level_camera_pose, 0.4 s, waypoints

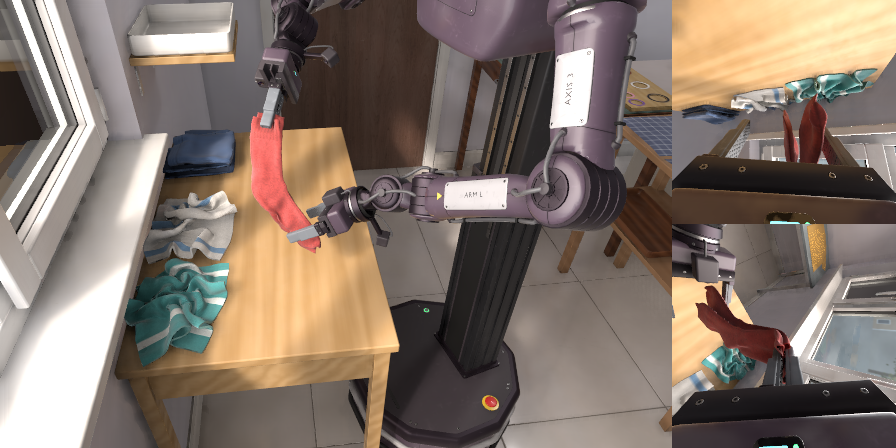R -121 436 818, -22 57 -79, -15 -82 -55, 4. L -63 655 795, -81 54 22, -34 -12 -93, 91. Base. Camera 1577, 0 64 77, 100 0 0
R470609454478557421485418445004 L484664449419554522466488407091 B500500500

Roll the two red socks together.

R470609454478557421485418445000 L484665446419553523470495405105
